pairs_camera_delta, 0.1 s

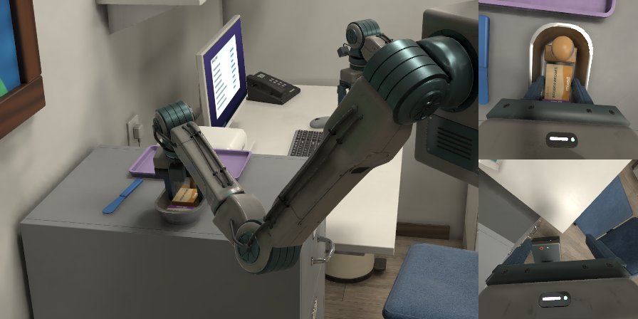R 321 -126 2105, 3 92 39, 84 -23 49, 110. L -118 80 1787, 8 77 63, 98 6 -20, 57. Camera 793, -3 -92 -39

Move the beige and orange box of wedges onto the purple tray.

R: position x=+0 y=+0 z=+0 rotation rx=+0.0 ry=+0.0 rz=+0.1 | L: position x=+0 y=+0 z=+0 rotation rx=+0.0 ry=-0.1 rz=+0.1 grip=-13
